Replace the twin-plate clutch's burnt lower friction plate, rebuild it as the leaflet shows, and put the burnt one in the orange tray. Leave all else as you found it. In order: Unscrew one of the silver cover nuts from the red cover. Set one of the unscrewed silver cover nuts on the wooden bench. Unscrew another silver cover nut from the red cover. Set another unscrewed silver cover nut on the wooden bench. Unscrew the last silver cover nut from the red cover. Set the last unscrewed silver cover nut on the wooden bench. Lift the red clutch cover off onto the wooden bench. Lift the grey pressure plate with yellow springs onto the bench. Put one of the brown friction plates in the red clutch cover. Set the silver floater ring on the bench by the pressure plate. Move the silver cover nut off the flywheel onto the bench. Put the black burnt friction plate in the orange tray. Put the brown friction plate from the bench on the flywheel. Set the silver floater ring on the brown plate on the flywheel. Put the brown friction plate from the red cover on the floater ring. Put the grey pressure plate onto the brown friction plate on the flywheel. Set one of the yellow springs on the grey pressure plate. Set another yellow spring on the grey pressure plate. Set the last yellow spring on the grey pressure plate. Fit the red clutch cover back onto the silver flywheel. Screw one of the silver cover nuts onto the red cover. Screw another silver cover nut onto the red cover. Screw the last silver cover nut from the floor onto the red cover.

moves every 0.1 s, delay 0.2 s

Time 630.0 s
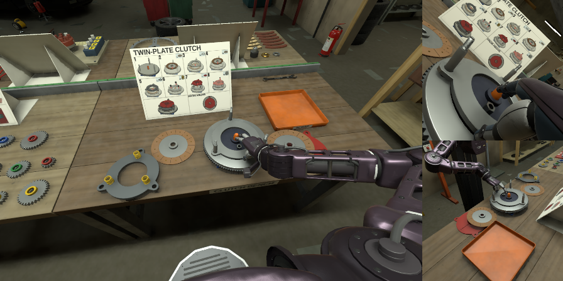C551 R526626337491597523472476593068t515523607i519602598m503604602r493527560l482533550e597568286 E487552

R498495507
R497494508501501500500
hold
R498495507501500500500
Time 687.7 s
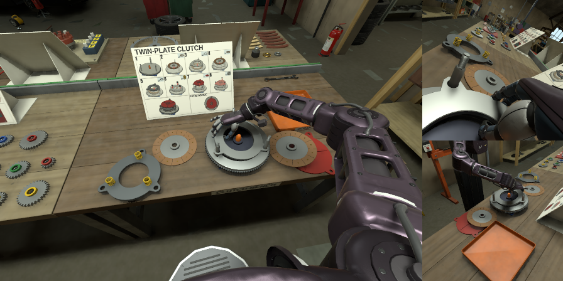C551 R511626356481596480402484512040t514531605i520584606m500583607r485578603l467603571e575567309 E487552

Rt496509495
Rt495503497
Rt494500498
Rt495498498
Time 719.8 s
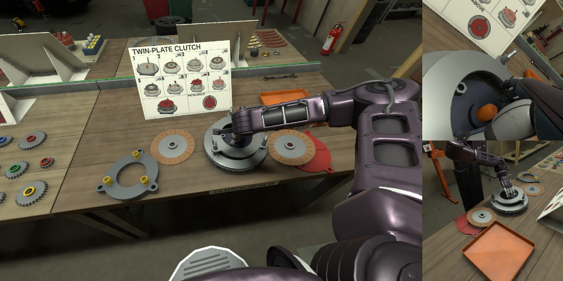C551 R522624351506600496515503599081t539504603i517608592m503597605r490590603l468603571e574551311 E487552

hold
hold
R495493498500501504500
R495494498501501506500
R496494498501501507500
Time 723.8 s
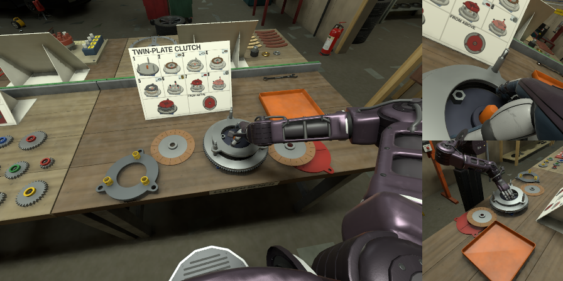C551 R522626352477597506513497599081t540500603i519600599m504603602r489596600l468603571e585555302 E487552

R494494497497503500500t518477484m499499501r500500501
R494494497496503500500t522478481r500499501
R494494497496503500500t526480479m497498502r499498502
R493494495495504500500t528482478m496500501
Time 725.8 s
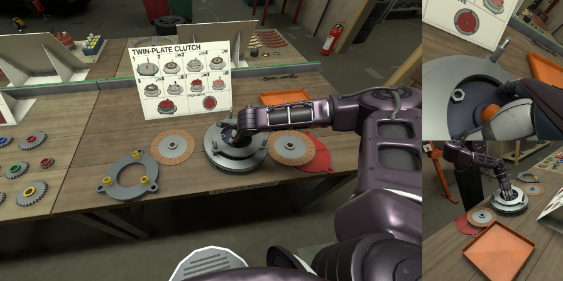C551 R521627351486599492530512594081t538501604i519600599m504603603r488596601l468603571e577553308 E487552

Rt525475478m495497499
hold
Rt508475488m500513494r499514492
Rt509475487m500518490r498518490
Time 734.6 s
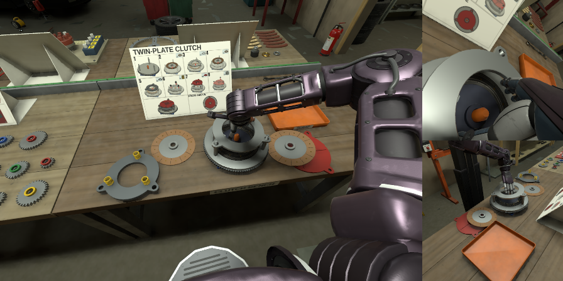C551 R521617351502598482533517593081t535508605i522613590m503615598r487607596l468603571e569540314 E487552

R498493500500499498500e497497501
R499494499499499499500e497498501
Re499498500
hold
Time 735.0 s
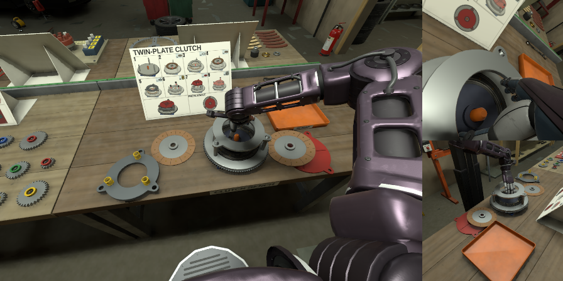C551 R521616351504598480534517593081t533508605i522613589m504615598r487608595l468603571e568539314 E487552

R499496498501500499500
hold
hold
R499495499
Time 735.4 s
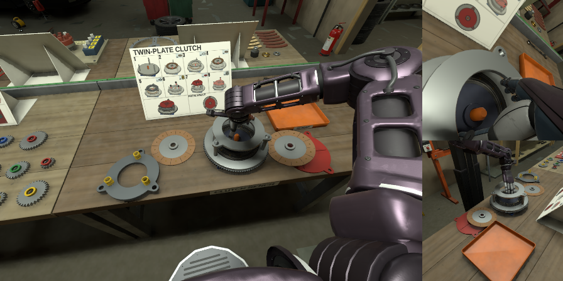C551 R520616350505598479534518592081t533508605i522613589m504615598r487608595l468603571e567539314 E487552

R499494499
R499492499
R499491499
R499490499
R500490499501499499500
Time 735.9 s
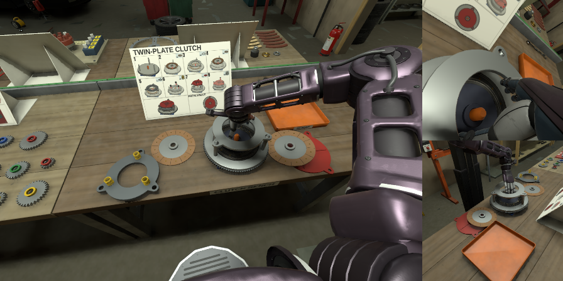C551 R520615350505598479534518592081t533508605i522613589m504615598r487608595l468603571e568539314 E487552

R499489499e499493499
R499489499e497490499
R498488500e497488499
R499487500e497489499
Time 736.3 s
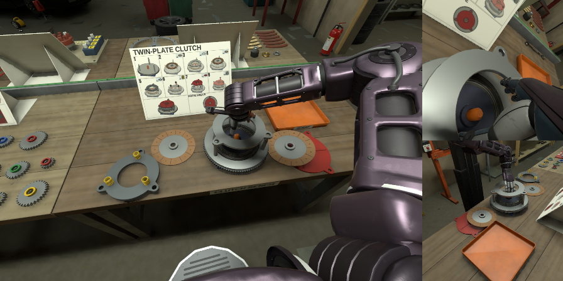C551 R520613351505598479533518593081t534508605i522613589m504615598r487608595l468603571e567536314 E487552

R499487499e498491499
R499488498e499494499
R499489497500500499500e500495499
R499489498e500496499
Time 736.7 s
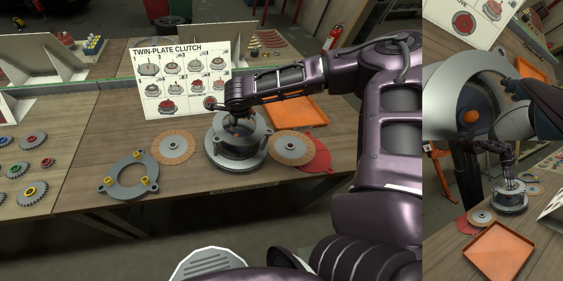C551 R520610351505598479533518593081t533508605i522614589m504616597r487608595l468603571e567534313 E487552

R499491498e500496499
R499492499e500497499
R499493498e500498499
R499493498e500498499
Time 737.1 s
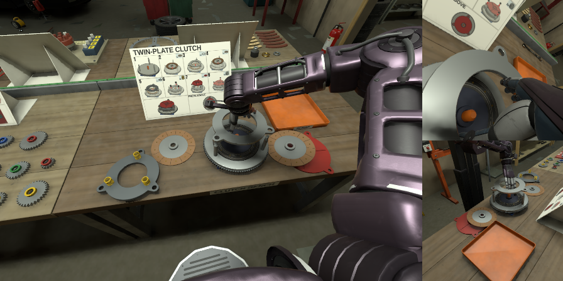C551 R520608350506597478533519592081t533508605i522614589m504616597r487608595l468603571e567532313 E487552

Re500498499
hold
hold
hold
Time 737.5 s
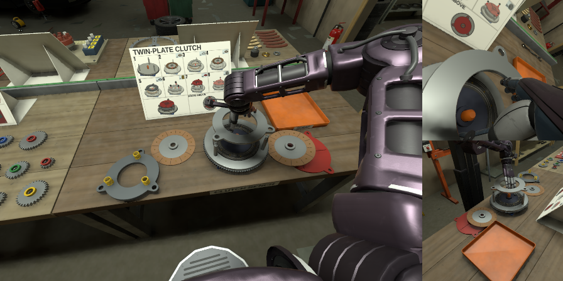C551 R520607350506597478533519592081t533508605i522614589m504616597r487608595l468603571e567531313 E487552

hold
hold
R499494498
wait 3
R498495498
R497495497
R495495496501499500500
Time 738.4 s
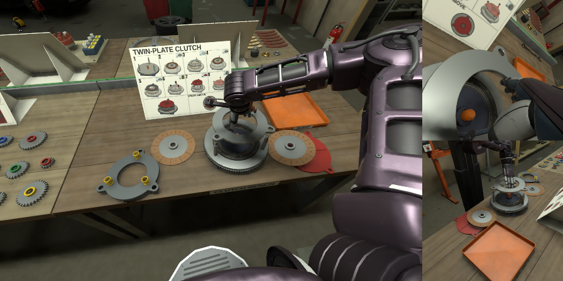C551 R520607350506597478533519592081t533508605i522614589m504616597r487608595l468603571e567531313 E487552

R492496496
R490495496501498500500e492496503
R488495495501498499500e489492503
R486495494501497499500e486489503
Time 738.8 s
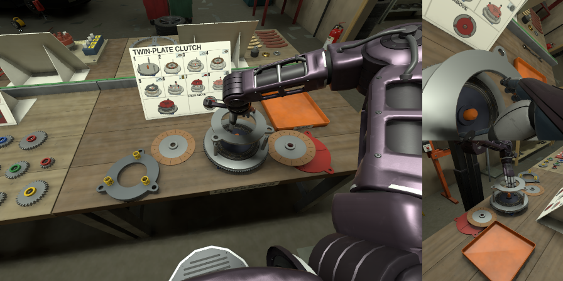C551 R519607349506597478533519593081t533508605i522614589m504616597r487609595l468603571e566531313 E487552

R485495493501497500500e487492503
R484494493501497500500e488495503
R483496492501497500500e488497503
R481497491501497500500e486498503
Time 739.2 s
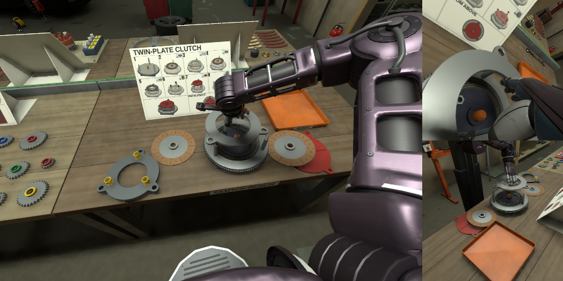C551 R513607348507597479529518594081t533508605i522614589m504616597r487609595l468603571e560529315 E487552

R480496491501496500500e486498504
R479495490501496500500e485498504
R478495490501496500500e484497504
R478496491500496500500e480493502
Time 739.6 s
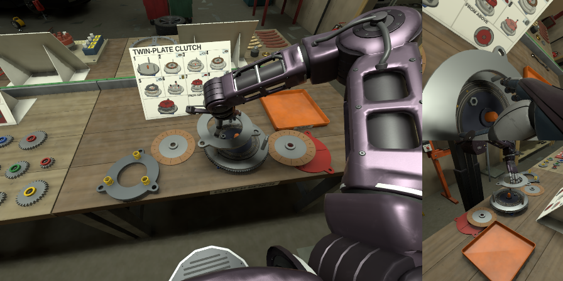C551 R506607345508597479524518595081t533508605i522614589m504616597r487609595l468603571e554528317 E487552

R478495492500496500500e477489501
R477495492501496500500e478491501
R476495491501495500500e479495501
R476496491501495501500e480498501
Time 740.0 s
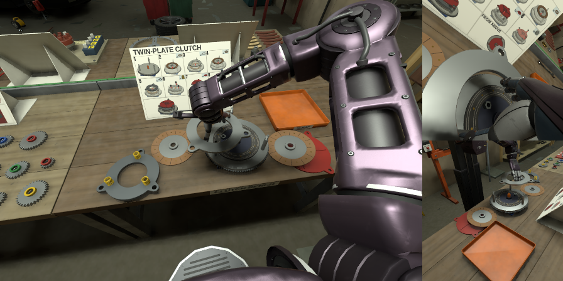C551 R498607342509597479519519596081t533508605i522614589m504616597r487609595l468603571e548526318 E487552

R477495491501496501500e482499501
R478495491501496500500e482500501
R478495491501496500500e481500501
R478496491501496500500e481500500
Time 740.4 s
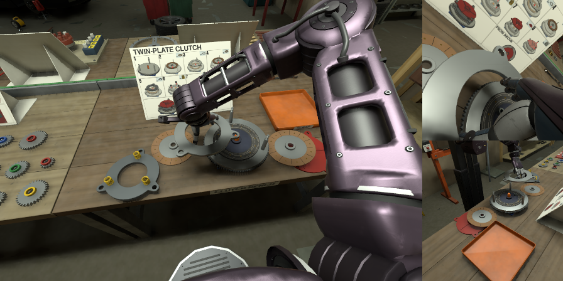C551 R488607338510597479512519597081t533508605i522614589m504616597r487609595l468603571e538525319 E487552

R479496491501496500500e482500500
R481496492501496500500e484500499
R482494492501497501500e485499499
R483495492500497501500e486499499
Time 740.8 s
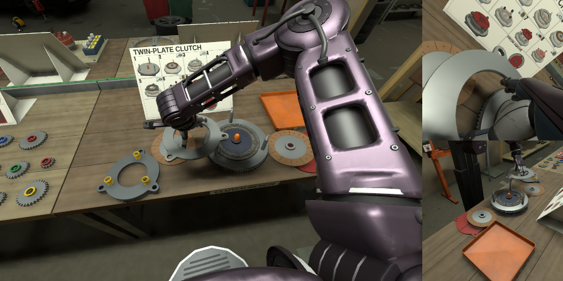C551 R479607336512597480507519598081t533508605i522614589m504616597r487609595l468603571e531526319 E487552

R484495493500497500500e487500499
R486496494501497500500e488500498
R488495494e490500498
R490495495501498501500e491499498
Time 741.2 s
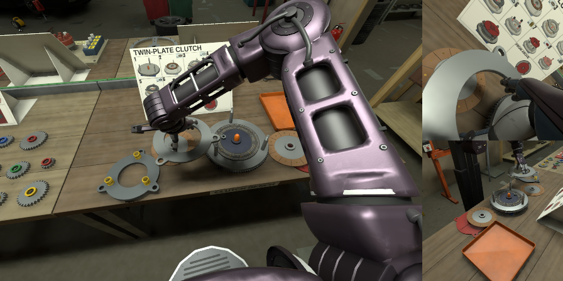C551 R473607333513597480502520598081t533508605i523614589m504616597r487609595l468603571e526526319 E487552

R491495495e493499499
R494496497501499500500e494499499
R496496498e496499499
Re498499499
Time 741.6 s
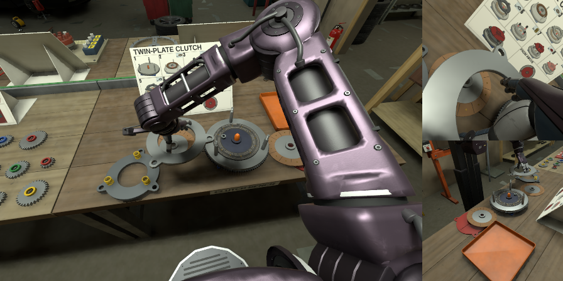C551 R469607332512597480500520598081t533508605i523614589m504616597r487609595l468603571e523526319 E487552

R499495498
hold
hold
hold
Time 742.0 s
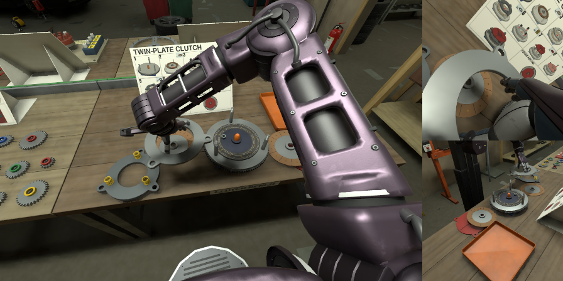C551 R468607332513597480500520598081t533508605i522614589m504616597r487609595l468603571e523526319 E487552

R498496499
R497496499501499500500
R494496497
R492496496501498500500
R489497495
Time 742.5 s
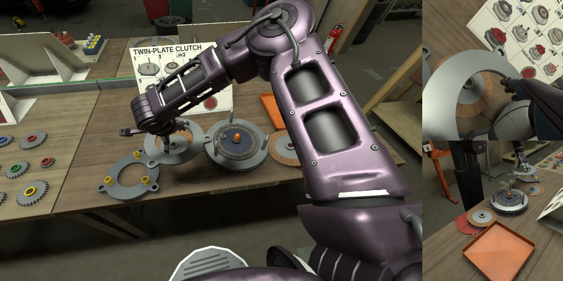C551 R468607332513597480499520598081t533508605i522614589m504616597r487609595l468603571e522526318 E487552

R487497494501498500500
R486498493500498500500
R485499493500497501500
R484500493501497501500e486503497
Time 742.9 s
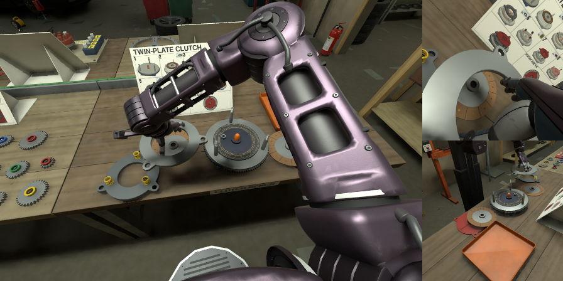C551 R463607330514597480497520598081t533508605i522614589m504616597r487609595l468603571e518528318 E487552

R482500493501496501500e484503497
R481501492500496500500e482504496
R480502492500496500500e483507496
R481503491501496500500e486512498
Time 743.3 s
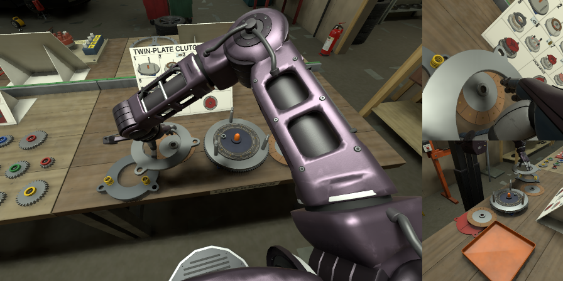C551 R458609328514597480493521598081t533508605i522614589m504616597r487609595l468603571e514529318 E487552

R481502491501496501500e488517500
R480503491500496501500e489520500
R480505492500496501500e488522499
R480505493501496501500e488522498
